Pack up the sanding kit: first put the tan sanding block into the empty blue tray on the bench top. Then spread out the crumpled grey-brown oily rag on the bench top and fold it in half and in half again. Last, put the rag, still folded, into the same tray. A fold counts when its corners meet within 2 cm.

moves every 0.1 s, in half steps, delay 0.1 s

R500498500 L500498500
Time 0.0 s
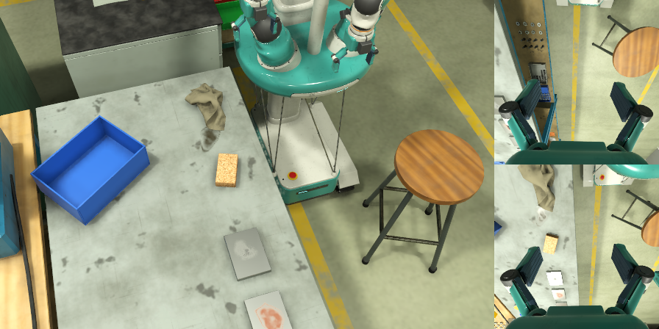C556 R506750529500600500596500530096e488720592 L577767516500600500596500530096e607728578

R499500497498506499500
R500504496496514498500
R500508491497524496500 L499496502
R497512488495532496500
R497514483494536495500
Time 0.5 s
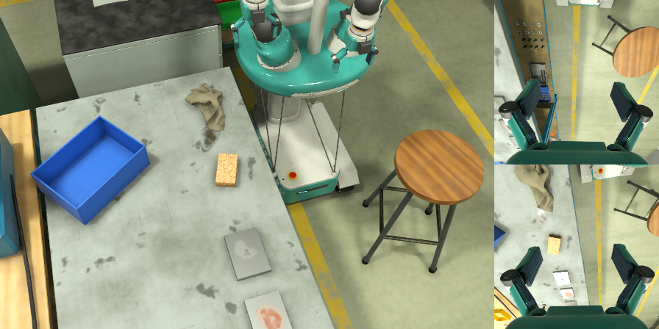C556 R506752527502600498599499516096e488720592 L577767516500600500596500530096e607728578

R497514483494536495500
R496514485494536495500
R498516486494536495500
R498516486494536493500
R497514488496536494500
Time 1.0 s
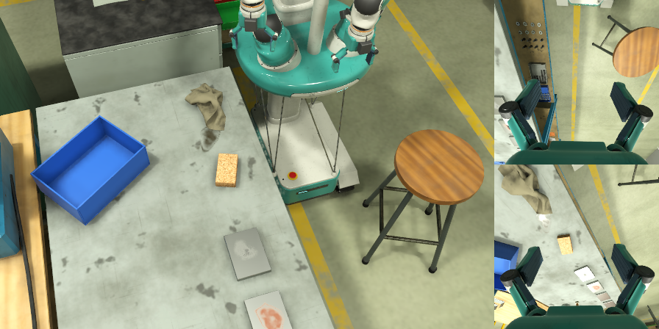C556 R506757522505599491598493481096e488720594 L577767516500600500596500530096e607728578

R497512488496536494500
R495512487494536493500
R495512487494536493500
R494510488495536491500
R494512488495536491500
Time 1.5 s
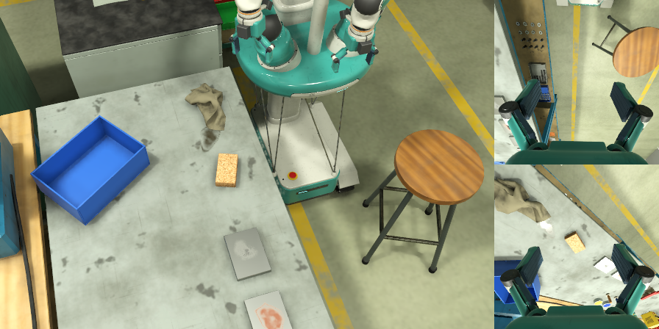C556 R505761518508599485585486449096e488720596 L577767516500600500596500530096e607728578

R494512488495534491500
R494512488495534491500
R494512488495536491500
R494512488495536491500
R494510490496534489500
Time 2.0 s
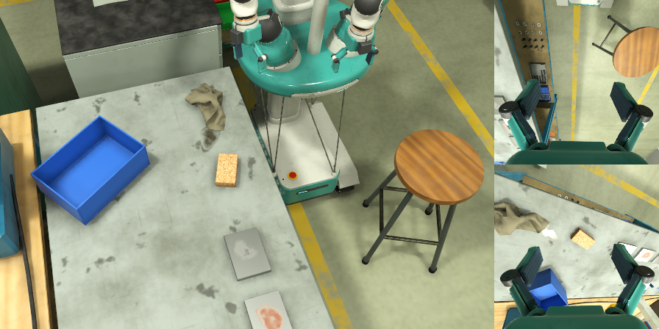C556 R503766514510597477558476422096e488720598 L577767516500600500596500530096e607728578

R493510492496534489500
R492510489496536489500
R492510489498536490500
R492510489496534489500
R491512491496534489500
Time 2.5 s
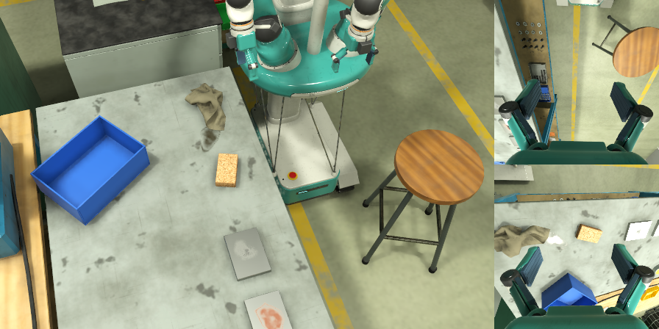C556 R501769512511595472529470409096e489720599 L577767516500600500596500530096e607728578

R492510494496534489500
R493510492497534488500
R493510492497534488500
R493510492497534488500
R491510491495534487500
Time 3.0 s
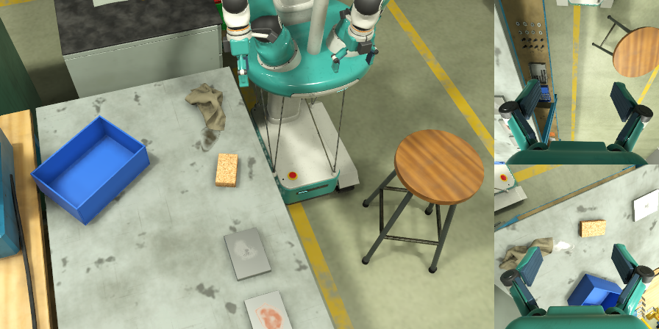C556 R499774509512593465494466406096e490720601 L577767516500600500596500530096e607728578

R490508493495534487500
R489508495497534488500
R489508495497534488500
R490508493495534487500
R490506493495534487500
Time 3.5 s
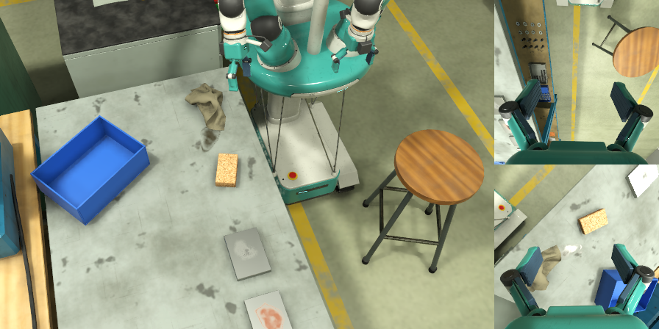C556 R496777507511590458460466415096e491719603 L577767516500600500596500530096e607728578

R489508495496534485500
R486508496496534485500
R486508498496534485500
R486506498496534485500
R486506498496532485500
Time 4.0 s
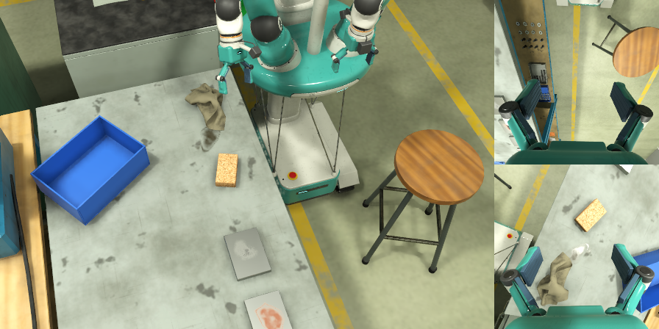C556 R493780505509587452430472435096e492719604 L577767516500600500596500530096e607728578

R486508498496532485500
R487506498494532484500
R487506498494532484500
R486504498494534484500
R486504498495532487500
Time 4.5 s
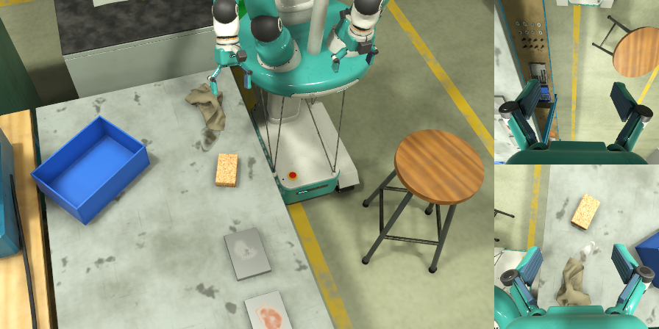C556 R489783504507584446409482461096e493719606 L577767516500600500596500530096e607728578

R487504498495526487500
R491504500496520489500
R491502500497516492500
R494500499498510495500
hold
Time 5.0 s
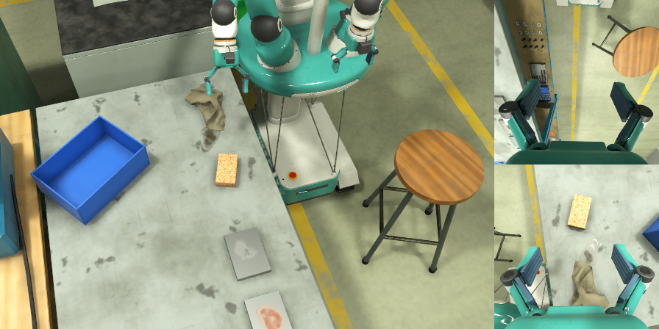C556 R486784504503581442402491482096e494719606 L577767516500600500596500530096e607728578

hold
hold
hold
hold
R501494503
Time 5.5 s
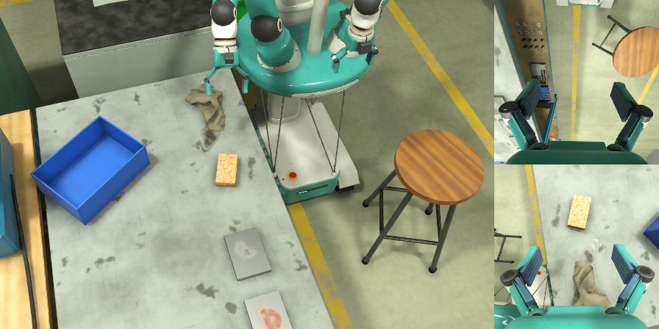C556 R486784504503581442402492483096e495718606 L577767516500600500596500530096e607728578

hold
hold
hold
R502504490498502499494
R504514478495502496500
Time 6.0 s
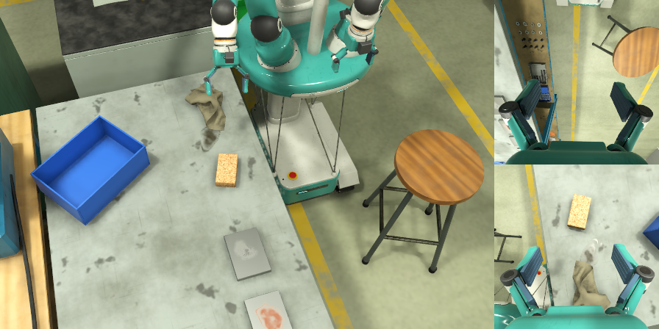C556 R486784504503581441402492483096e495719607 L577767516500600500596500530096e607728578

R504526469494502495500
R504536464494504495500
R505542462494506495500
R504544464494506495500
R504544464492506494500
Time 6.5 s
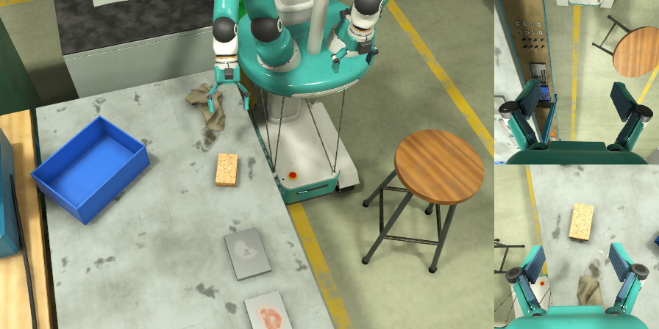C556 R488794494505578437401496487090e492718597 L577767516500600500596500530096e607728578

R503544466491508496500
R502548472493510497500
R502548477494512495500
R501538485493510497500
R497528492496508500500
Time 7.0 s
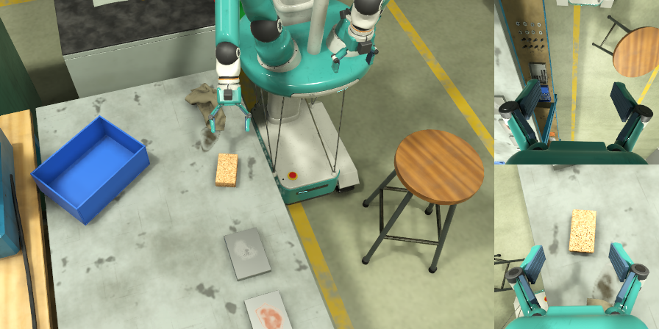C556 R489808486503573432400500496090e489720583 L577767515500600500596500530096e607728578

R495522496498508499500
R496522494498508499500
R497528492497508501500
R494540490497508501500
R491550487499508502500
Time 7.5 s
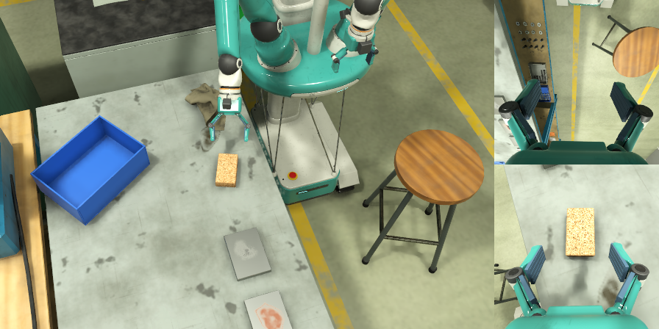C556 R488816483498571430400501503090e488722575 L577767516500600500596500530096e607728578

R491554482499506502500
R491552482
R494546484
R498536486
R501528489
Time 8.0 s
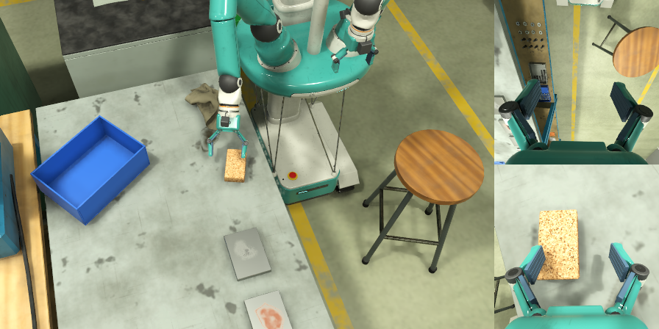C556 R486830478495570429400500506091e484729561 L577767516500600500596500530096e607728578

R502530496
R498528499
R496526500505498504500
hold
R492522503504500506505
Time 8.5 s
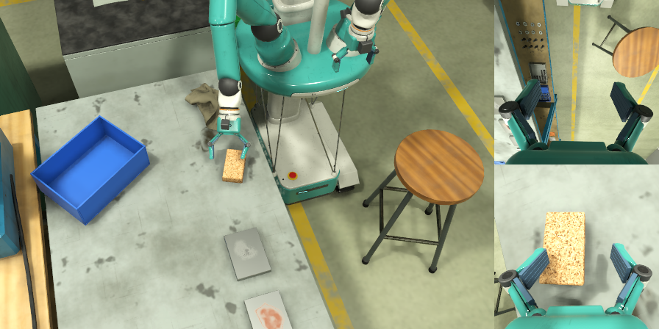C556 R487831477498569428400503505093e483731558 L578767516500600500596500530096e607728578

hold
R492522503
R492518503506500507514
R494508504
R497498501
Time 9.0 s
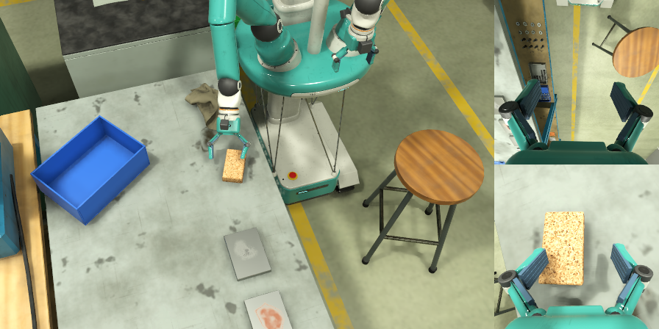C556 R486831477498570429400504506094e483731558 L578767516500600500596500530096e607728578

R500486500
R502480501
R506484505499502506500
R510494511
R514498513501504503500
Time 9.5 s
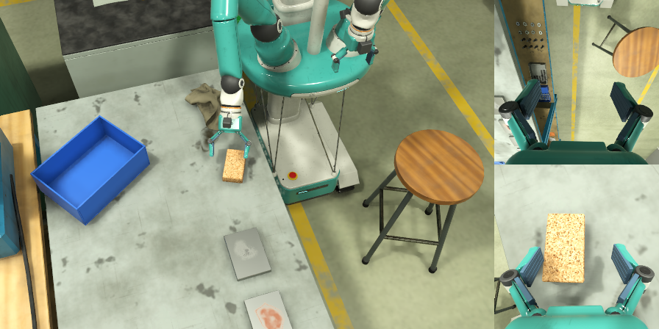C556 R488829478495571430400499507096e485729560 L577767516500600500596500530096e606728578

R518496513501504503500
R520494514503504504500
R515494514501504503500
R510498511501502503500
R506498507
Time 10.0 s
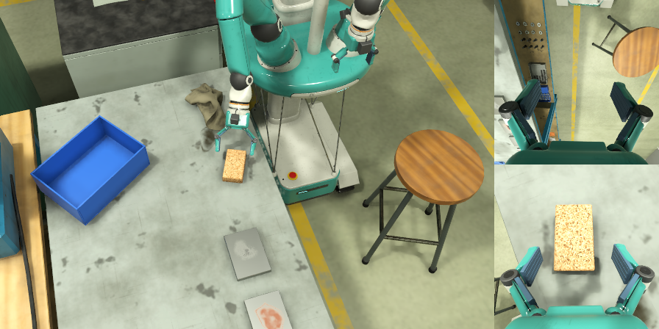C556 R492829481491572431401497510096e487728561 L577767516500600500596500530096e606728578

hold
hold
R500502500
R502506501499502497494
R500510500
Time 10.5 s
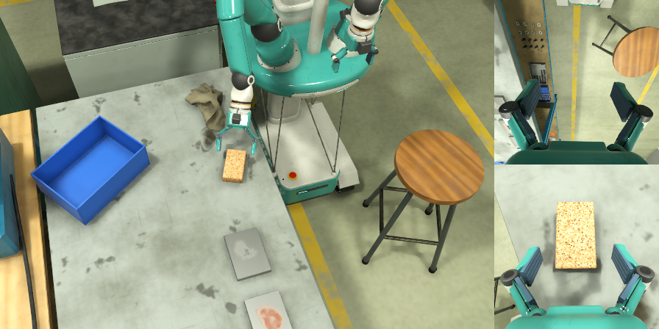C556 R493830482490572431401497510096e487728561 L577767516500600500596500530096e607728578

R499514502499502497491
R499516502497502496500
R499516502
R500510500499500497500
R500504500
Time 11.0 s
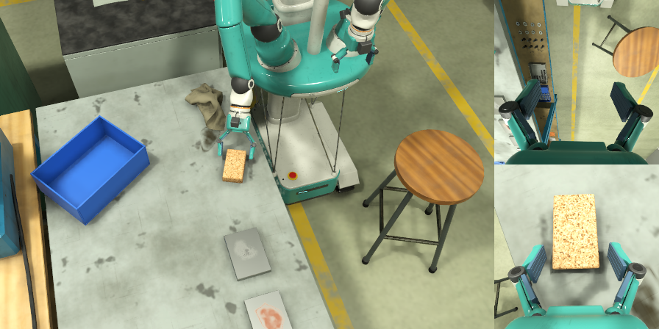C556 R492834482491571430401499512087e486730557 L577767516500600500596500530096e607728578

hold
R500496500500500500503
R500496500500500500503
R500496500500500500503
R499498502500500500503
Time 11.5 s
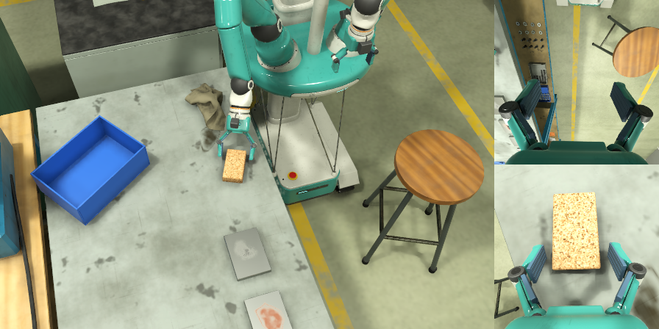C556 R492835482492571430401500512089e486731556 L577767516500600500596500530096e607728578

R499498502500500500495
hold
hold
hold
R500496500498500499460
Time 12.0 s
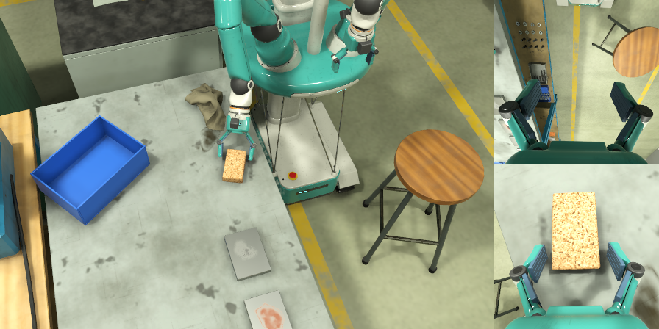C556 R492835482492571430401500512085e486731556 L577767516500600500596500530096e607728578

hold
hold
hold
hold
hold
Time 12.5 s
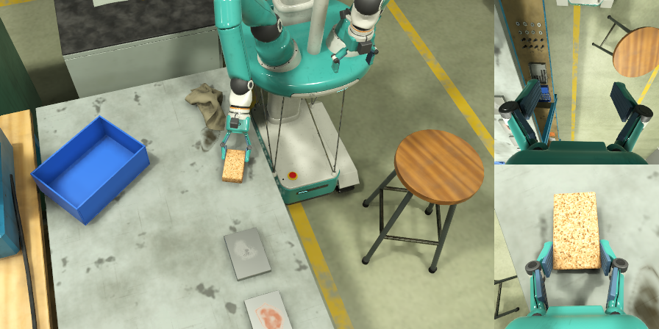C556 R492835482492571430401501512061e486731556 L577767516500600500596500530096e607728578

hold
hold
R495480497497500501500
R488462492495502502500
R485446490490502502500
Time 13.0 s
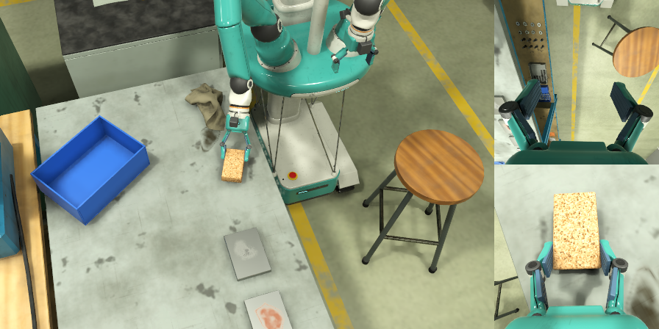C556 R491832481491570429401500512061e486730557 L577767515500600500596500530096e607728578

R483436490488502501500
R482434487488502501500
R483436485488502501500
R481436484488502503500
R482438487488502503500
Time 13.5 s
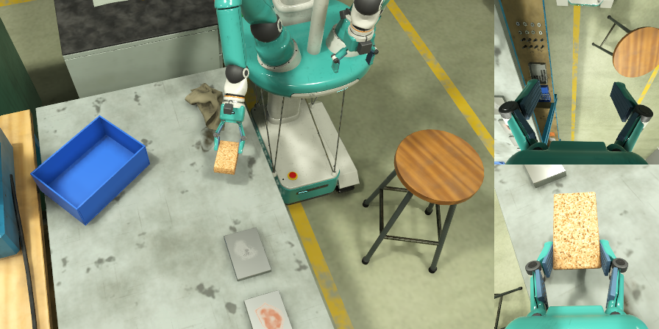C556 R487816477489562422401500514061e487725568 L577767516500600500596500530096e606728578

R486450491
R492466494495500502500
R497482496
R498492499498500499500
hold
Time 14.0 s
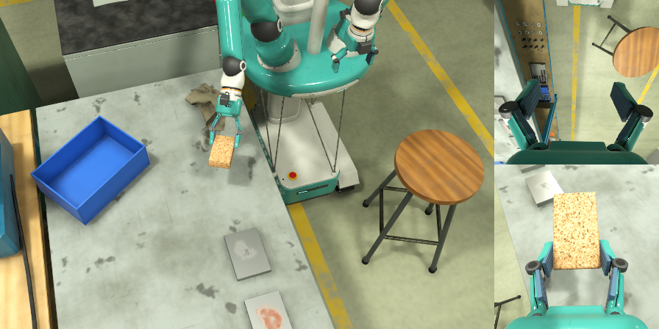C556 R484807475488557419401500515061e488723573 L577767515500600500596500530096e607728578

hold
R487494490500502500500
R473492478501504498500
R461490470501504498500
R452488466501506498500
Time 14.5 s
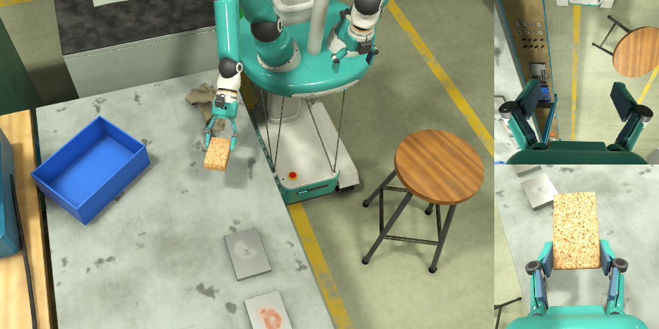C556 R480806472487558419401501517061e487724572 L577767515500600500596500530096e607728578

R449488467501508498500
R450488470499506497500
R448488473499506497500
R443488475501506498500
R440490476501508498500
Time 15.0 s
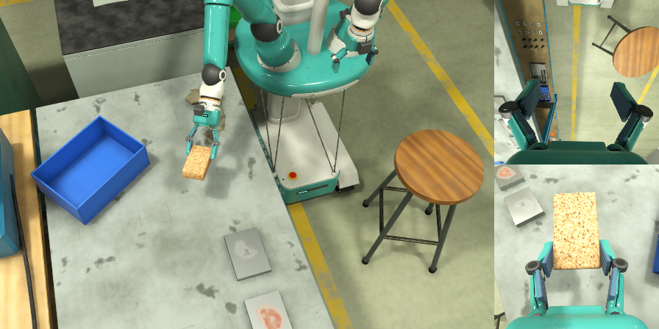C556 R466804463484559421403503522061e485727567 L577767516500600500596500530096e607728578

R442490477501508498500
R440490478502506501500
R437488479502506501500
R439488484501508498500
R441492490501508498500
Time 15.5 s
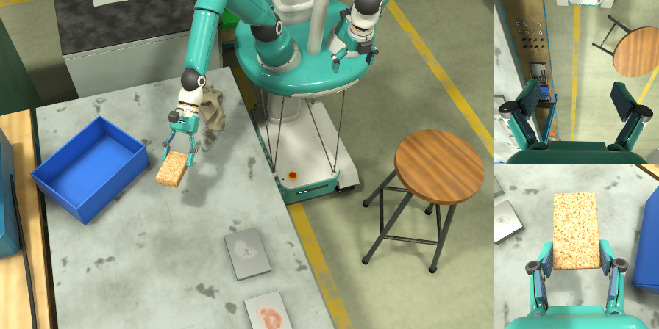C556 R449802456480560423404504528061e481731561 L577767515500600500596500530096e607728578

R441490490500508500500
R440488491502508501500
R438486495502508501500
R436486499502508501500
R435490502503508499500
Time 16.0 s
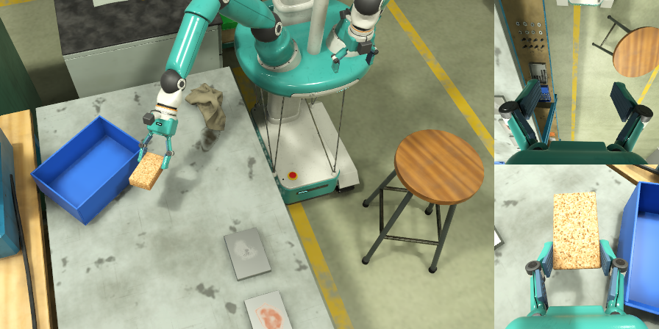C556 R433800453474562426407504535061e477736557 L577767515500600500596500530096e607728578

R435492507503508499500
R438492508502508501500
R440492509502508501500
R440490509502508501500
R439488511502508501500
